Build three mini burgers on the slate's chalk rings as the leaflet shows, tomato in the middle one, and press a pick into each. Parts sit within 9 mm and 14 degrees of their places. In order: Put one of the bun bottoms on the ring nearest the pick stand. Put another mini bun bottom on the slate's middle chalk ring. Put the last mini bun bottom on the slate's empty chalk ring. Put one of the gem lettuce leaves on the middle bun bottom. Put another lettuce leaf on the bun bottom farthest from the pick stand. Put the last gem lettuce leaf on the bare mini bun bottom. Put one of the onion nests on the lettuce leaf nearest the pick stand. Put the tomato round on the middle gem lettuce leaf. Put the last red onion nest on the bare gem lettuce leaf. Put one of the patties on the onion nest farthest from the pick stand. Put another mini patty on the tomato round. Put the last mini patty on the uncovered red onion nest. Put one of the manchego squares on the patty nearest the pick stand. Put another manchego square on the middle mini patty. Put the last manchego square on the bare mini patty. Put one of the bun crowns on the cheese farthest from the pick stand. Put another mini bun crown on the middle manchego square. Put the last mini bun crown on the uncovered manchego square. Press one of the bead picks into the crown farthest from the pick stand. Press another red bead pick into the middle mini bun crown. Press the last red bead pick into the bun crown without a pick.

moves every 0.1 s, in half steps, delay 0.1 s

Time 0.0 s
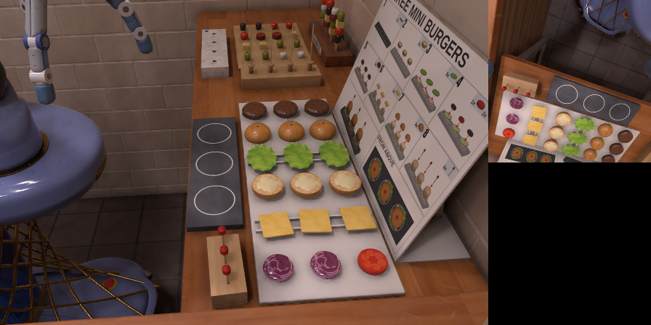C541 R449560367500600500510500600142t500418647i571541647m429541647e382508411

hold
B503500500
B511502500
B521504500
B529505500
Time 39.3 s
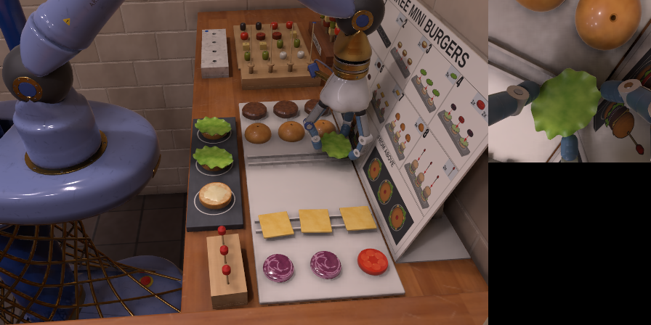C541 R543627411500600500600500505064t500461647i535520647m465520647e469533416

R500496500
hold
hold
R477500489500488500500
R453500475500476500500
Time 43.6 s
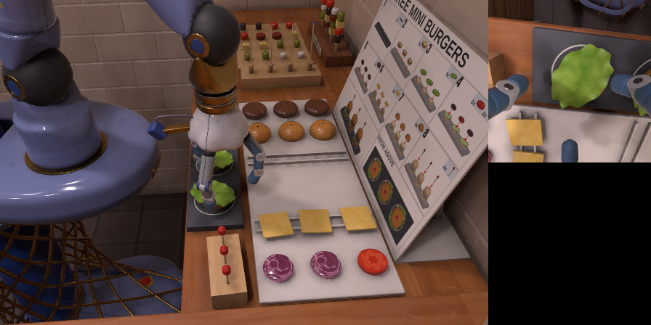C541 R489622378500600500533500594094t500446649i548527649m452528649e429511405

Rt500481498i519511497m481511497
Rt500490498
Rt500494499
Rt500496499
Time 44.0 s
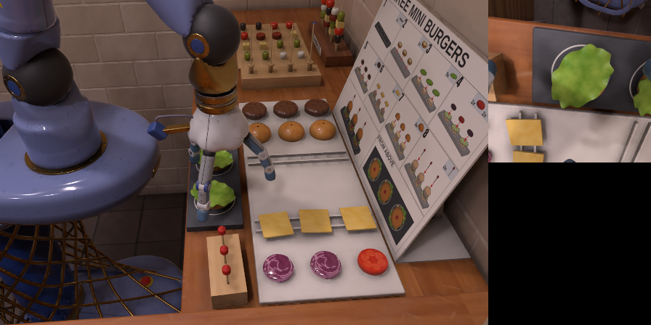C541 R489622378500600500533500594142t500419647i570540647m430541647e429511405

Rt500499500
R501496499t500505500i497498500m503498500
R504480496500496500500t500510500i492496500m507496500
R512466489499490499500t500512500i489494500m510494500
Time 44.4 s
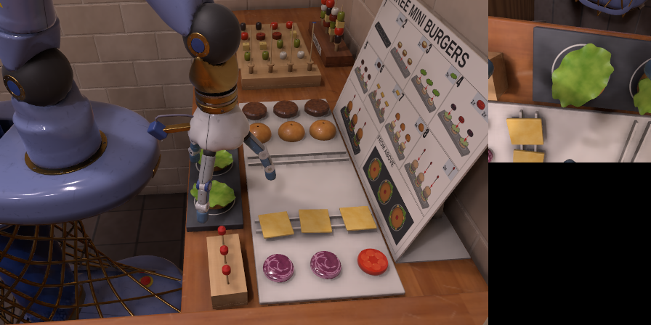C541 R490620378500600500532500595139t500422647i567539647m433539647e428511405

R528470477500486500500t500510500i490494500m510494500
R544482466500486500500t500508500i490494500m510494500
R552500459500486500500t500506500i490494500m510494500
R553512458500484500500t500505500i490494500m510494500
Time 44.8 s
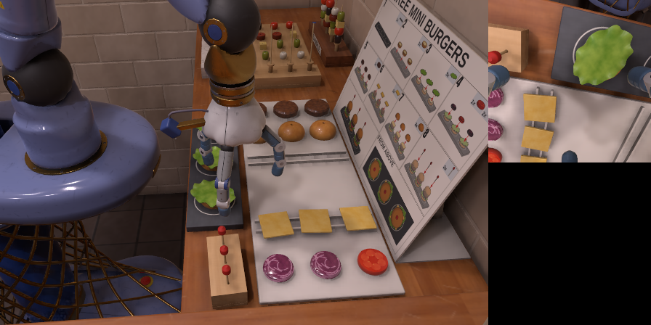C541 R498616371500600500521500598111t500434647i554531647m446531647e434513401

R553518458500484500500t500506500i490494500m510494500
R553520458499484499500t500507500i490494500m510494500
R552520456499484499500t500508500i490494500m510494500
R552520456499484499500t500509500i490494495m510494496
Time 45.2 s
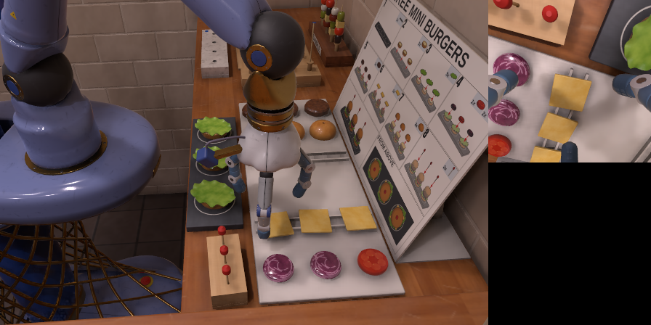C541 R510620362500600501509499600087t500442647i542524647m458524647e446520393

R553520458499484499500t500509499i490494491m510494491
R553520460499484499500t500509499i495497494m507496493e545540476
R550520460499484499500t500509498i496498494m504498494
R549518462499486499500t500511493i497498495m503498495
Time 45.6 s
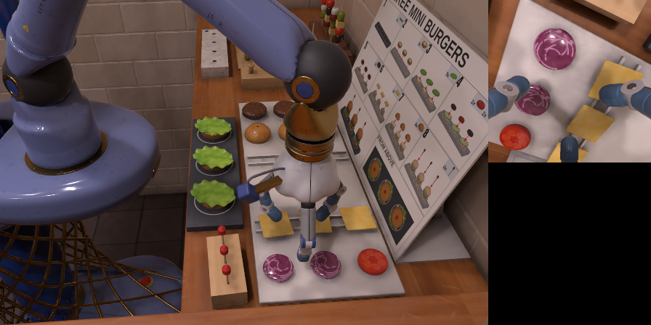C541 R520624353499600501498499600065t500452646i533519639m468518639e454527388

R543514467499488499500t500511491
R531512475499490499500t500506494
R515506487t500504495
Rt500502499i499499500m502500500
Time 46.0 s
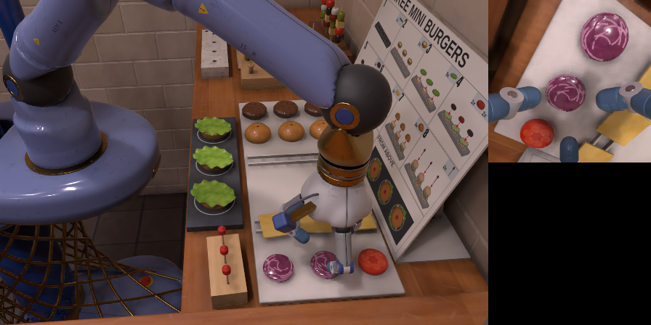C541 R529627347499600501489499599053t500464638i529517635m471517635e461536383

R500500500t500502501i494497498m506497498
Rt500499500i500501500m500501500
R500504500t500500498
R500530500i503502501m497502501
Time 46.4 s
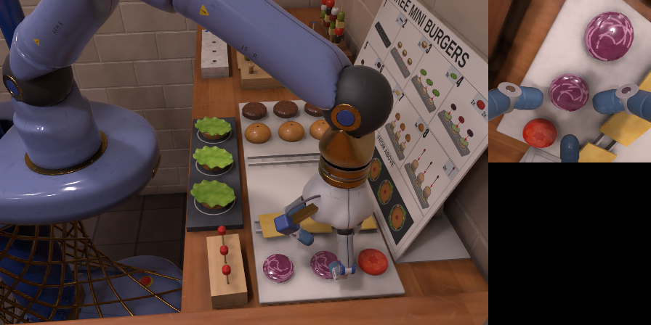C541 R529627347500600500489500599049t500466637i527516634m473516634e462536382

R500556500
R501550499
R499532499
R497514500
